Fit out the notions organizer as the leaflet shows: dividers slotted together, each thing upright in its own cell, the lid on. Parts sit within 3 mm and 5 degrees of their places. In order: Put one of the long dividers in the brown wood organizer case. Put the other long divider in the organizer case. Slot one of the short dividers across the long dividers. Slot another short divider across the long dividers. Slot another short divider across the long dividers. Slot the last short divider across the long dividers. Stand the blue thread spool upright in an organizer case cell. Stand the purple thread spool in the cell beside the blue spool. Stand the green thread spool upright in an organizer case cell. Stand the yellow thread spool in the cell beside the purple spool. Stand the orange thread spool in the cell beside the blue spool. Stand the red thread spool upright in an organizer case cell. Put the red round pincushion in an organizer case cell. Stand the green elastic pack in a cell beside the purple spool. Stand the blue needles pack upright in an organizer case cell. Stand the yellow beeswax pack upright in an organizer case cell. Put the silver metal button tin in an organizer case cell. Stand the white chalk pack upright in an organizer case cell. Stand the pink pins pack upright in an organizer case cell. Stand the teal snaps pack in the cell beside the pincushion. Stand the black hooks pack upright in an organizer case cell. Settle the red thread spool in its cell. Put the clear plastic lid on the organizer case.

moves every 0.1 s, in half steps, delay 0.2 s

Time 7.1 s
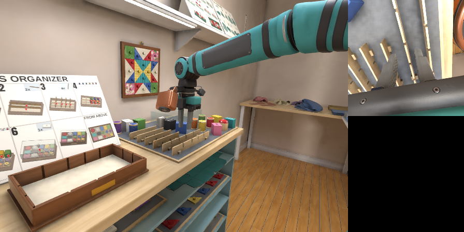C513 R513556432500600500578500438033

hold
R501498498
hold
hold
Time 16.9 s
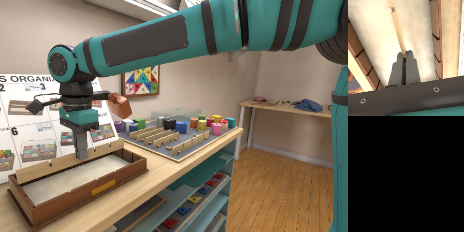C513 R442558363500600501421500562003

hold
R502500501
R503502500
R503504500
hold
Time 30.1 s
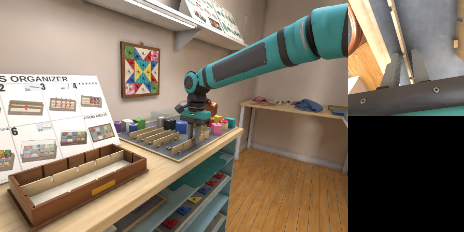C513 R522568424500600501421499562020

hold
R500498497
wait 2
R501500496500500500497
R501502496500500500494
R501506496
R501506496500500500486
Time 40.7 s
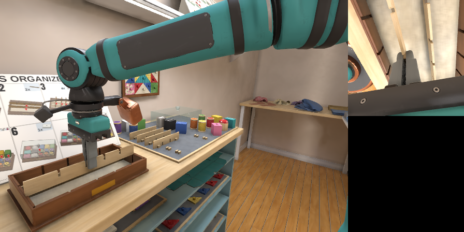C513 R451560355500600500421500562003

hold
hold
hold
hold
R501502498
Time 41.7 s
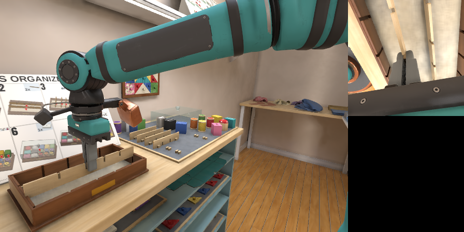C513 R451562355500600500421500562003

R501512498
R501512498
R501512498
R503510500
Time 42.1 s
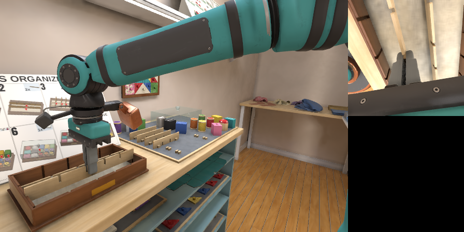C513 R451564355500600500421500562003

R501510498
R500510500
R500510500
R501510498
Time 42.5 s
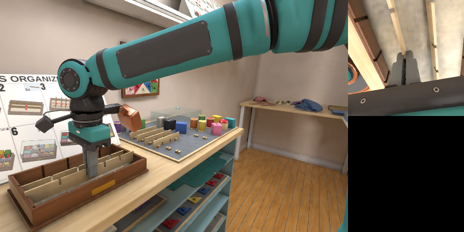C513 R451566355500600500421500562003

R503508500
R503506500
R503504500
R500504500
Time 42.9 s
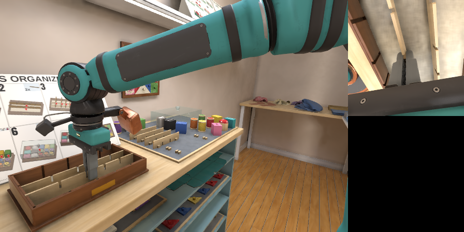C513 R451568355500600500421500562003

hold
R500502500
hold
R501502498
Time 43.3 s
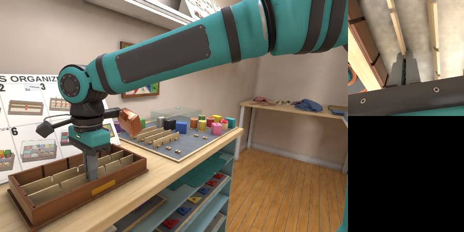C513 R451568355500600500421500562003

hold
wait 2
R502500501500502500517
hold
R502498501
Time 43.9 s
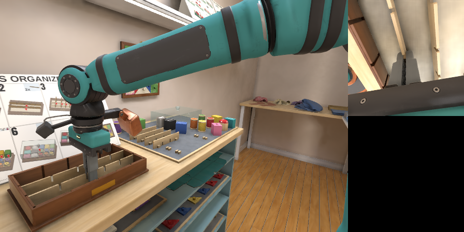C513 R451568355500600500421500562004

hold
hold
hold
hold
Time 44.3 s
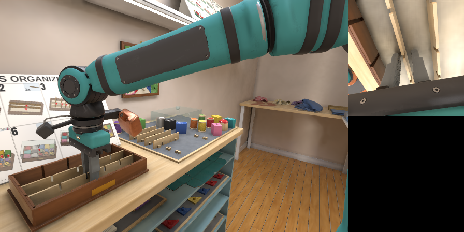C513 R451569355500600500422500563020

R501484498
R503470497500500500504
R503448500
R505430504
R515418520
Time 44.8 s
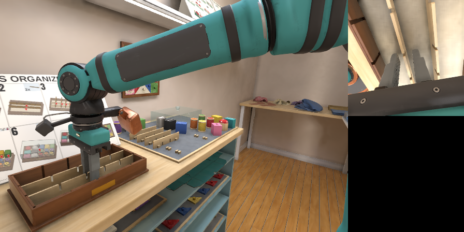C513 R451565355500600500422500563024

R527416540
R543434567
R555458590500500500503
R564480602
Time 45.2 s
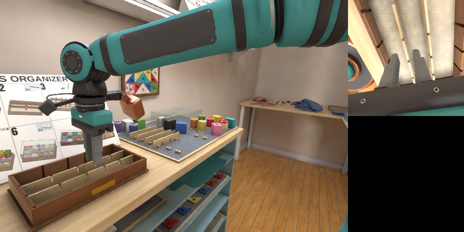C513 R455553361500600500422500563024

R569490609500500500495
R572494611
R572496611
R573498612
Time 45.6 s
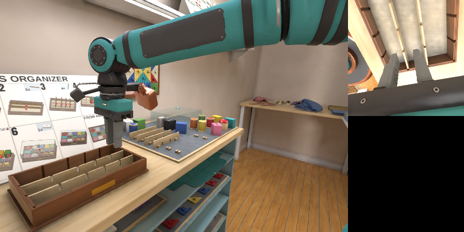C513 R463552375500600500422500563022

R573498612
R573498612
R573498612503498500500
R572498611
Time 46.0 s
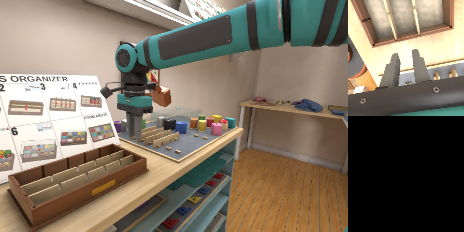C513 R474551392500600499422500563022

R569498609
R565498603
R563500596
R558502590
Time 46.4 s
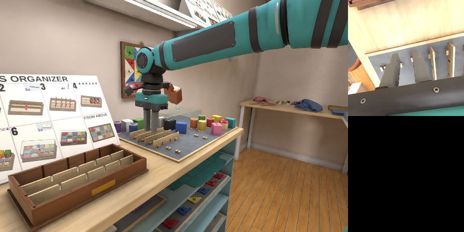C513 R484551408499600500421500562022

R555508581
R545520571
R537534556500500500503
R523548538
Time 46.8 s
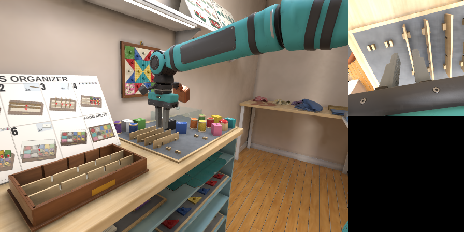C513 R493553422499600500421500562022

R515554523500500500496
R508552509
R503548503
R503540497
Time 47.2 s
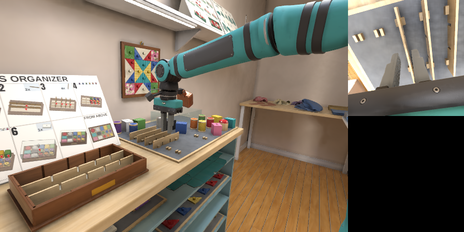C513 R496560426499600500421500562021

R501534498
R500526497
R501520498
R500512497
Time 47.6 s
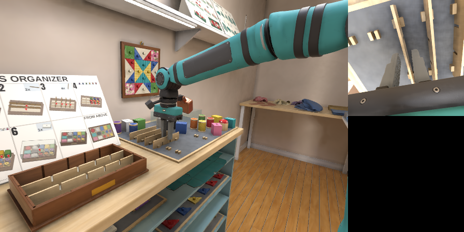C513 R496566426500600500421500562021

hold
hold
R501498498
hold
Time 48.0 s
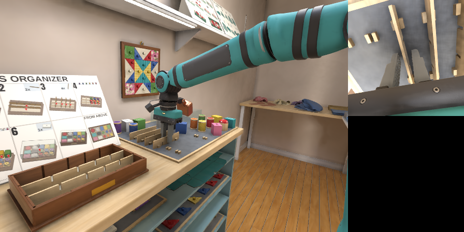C513 R496568426500600500421500562021

hold
R501498498500500500479
hold
hold
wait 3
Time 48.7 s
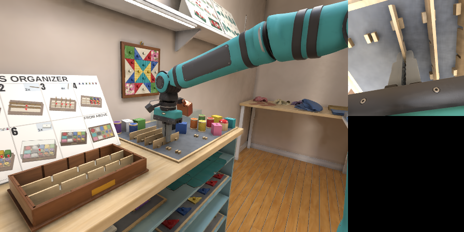C513 R496568426500600500421500562003

hold
hold
R501496496
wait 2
R501488496
R501478496
R500462497
R501448498
R498430496
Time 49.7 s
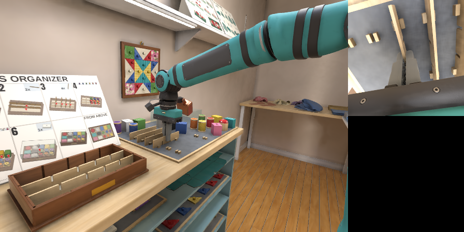C513 R495565426500600500421500562003

R495420491500496500500
R480418471500486500500
R467428449500474500500
R451450428500462500500
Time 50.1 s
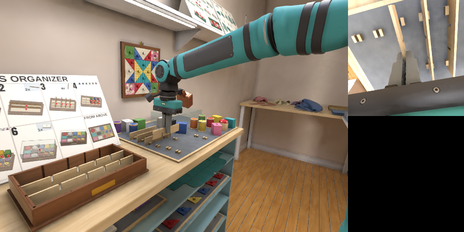C513 R495556425500600500420500561003

R442472416500454500500
R436486408500450500500
R434494404500450500500
R434496404500450500500
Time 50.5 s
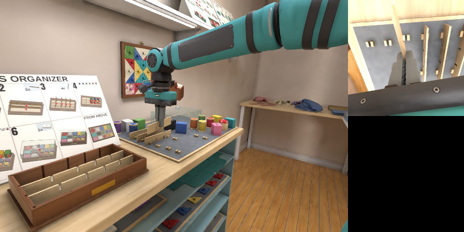C513 R485550413500600500408500539003

R434496404499450502500
R434498404499450502500
R433498406499450502500
R434498407499450502500
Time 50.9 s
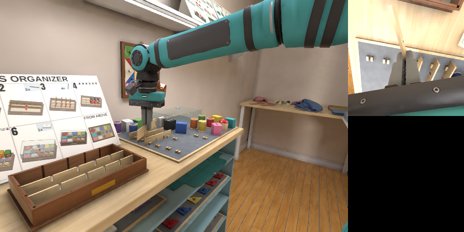C513 R475550399500600500401500514003

R434498407499450502500
R434498407499450502500
R433498406499450502500
R433498408499450502500
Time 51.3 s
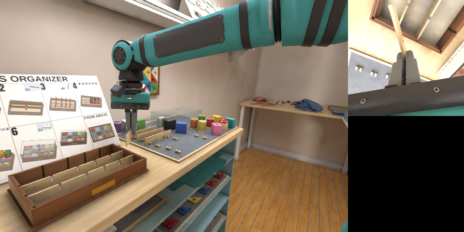C513 R466550387500600500400500491003

R436498411499452502500
R441496415499454502500
R444496417499456502500
R447496423500458500500
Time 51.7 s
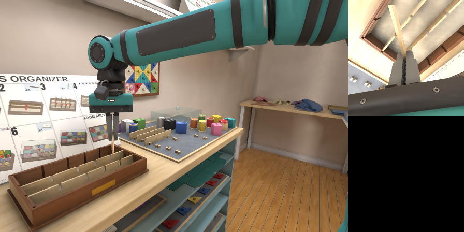C513 R456550374500600500406500466003

R449498427500460500500
R451500431500462500500
R454498433499464502500
R459498437499466502500
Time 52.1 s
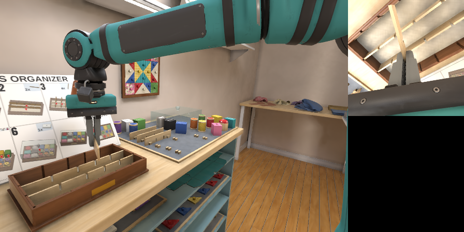C513 R447550362500600501417501445003

R460498441499468502500
R464500447499472502500
R464502449500474500500
R469504453500476500500
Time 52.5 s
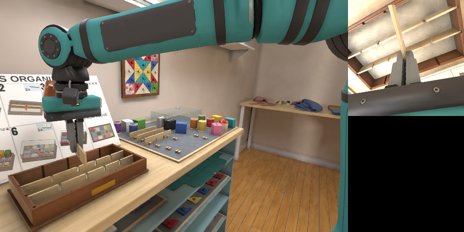C513 R441550354500600500426500433003

R470508457500478500500
R475514464500480500500
R482522472499484502500
R488528480
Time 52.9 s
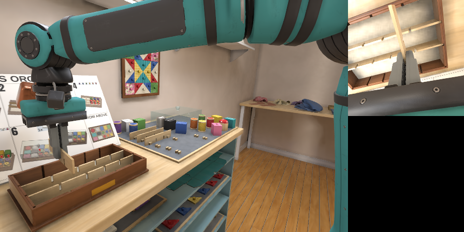C513 R436551347500600500434500425003

R495530491
R500528497
R501524498
R503518500
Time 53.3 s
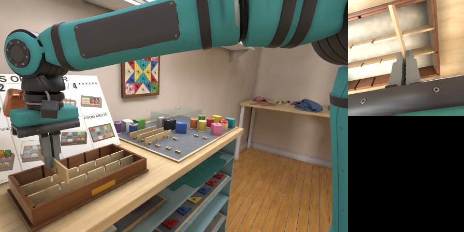C513 R434556345500600500438500422003

R503512500
hold
R502502501
hold
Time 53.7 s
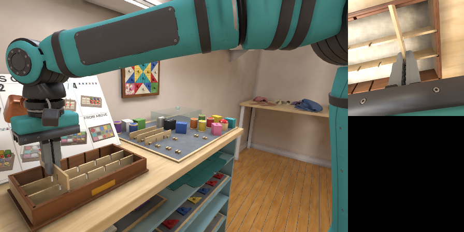C513 R434558345499600500438500422003

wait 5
R503498503
hold
hold
hold
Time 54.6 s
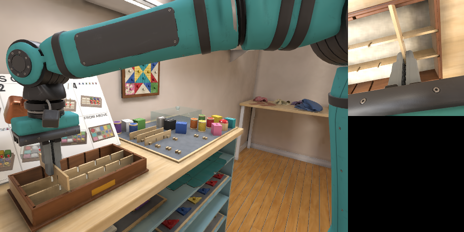C513 R434559345499600500438500422003

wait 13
R503500500
hold
hold
hold
hold
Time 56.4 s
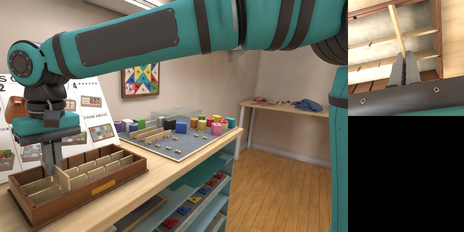C513 R435559345499600500438500422003

R502496501500498500500
R500498503
hold
hold
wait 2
